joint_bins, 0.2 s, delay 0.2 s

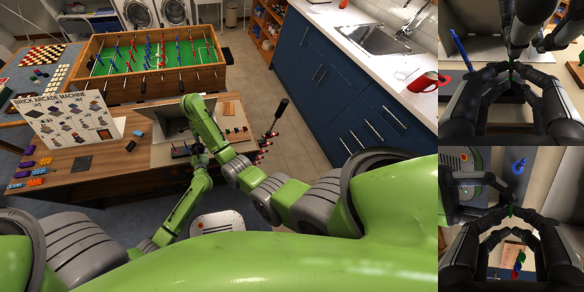R joints -26 24 16 74 117 151 129, 527 21 886, 0 0 -100, 97 24 0, 5, tips 18 -10 147, 18 10 147, -18 7 146, -18 -7 146. L joints -40 -19 11 94 102 50 -29, 513 39 830, 94 2 -34, 2 -100 0, 3, tips 18 10 147, 18 -10 147, -18 -7 146, -18 6 146. Torso joints 721. Base. Camera 98 -10 1550, 49 -8 -87, -16 -99 0

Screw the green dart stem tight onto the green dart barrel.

127 130 136 114 135 118 48 30 128 126 128 128 129 128 128 130 128 128 126 128 128 128 128 128 128 128 128 0 128 128 128 128 128 128 128 128 128 128 128 128 128 128 128 128
